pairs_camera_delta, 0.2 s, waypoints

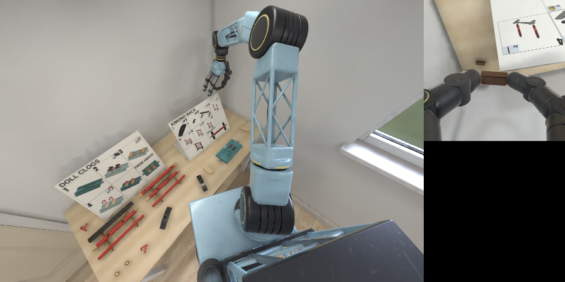R 51 -370 997, 0 59 81, -84 43 -32, 29, tips 0 -28 176, 30 97 175, 0 25 178, -30 97 175. Base. Camera 906, 0 -59 -81

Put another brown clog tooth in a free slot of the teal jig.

position x=+8 y=+43 z=-22 rotation rx=-0.3 ry=-1.4 rz=-2.0 grip=-15 thumb thumb_x=+0 thumb_y=+6 thumb_z=-2 index index_x=+0 index_y=+0 index_z=+0 middle middle_x=+0 middle_y=-8 middle_z=-2 ring ring_x=+0 ring_y=+0 ring_z=+0 | base forward=+0 left=+0 turn_left=+0.0
